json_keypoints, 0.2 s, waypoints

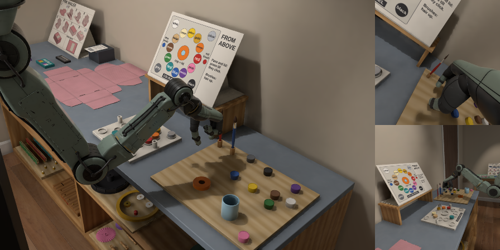R 553 333 105, 2 3 -100, 76 65 4, 21, tips 20 28 149, 20 85 150, 8 52 89, -13 48 79. Base. Camera 554 -799 831, -5 86 -51, 100 7 2
{"arm": {"points": [550.1, 329.4, 225.1, 536.9, 319.5, 104.4, 568.6, 346.3, 105.9], "thumb": [19.9, 27.9, 148.5], "index": [19.7, 85.1, 150.1], "middle": [7.8, 51.9, 88.6], "ring": [-13.2, 48.2, 79.4]}, "base": [0.0, 0.0, 0.000]}

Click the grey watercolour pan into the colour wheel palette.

{"arm": {"points": [599.5, 298.5, 225.8, 587.0, 288.7, 105.1, 620.2, 313.1, 106.7], "thumb": [20.0, 27.6, 148.6], "index": [20.0, 84.0, 150.0], "middle": [7.7, 52.3, 89.8], "ring": [-13.2, 48.3, 79.8]}}
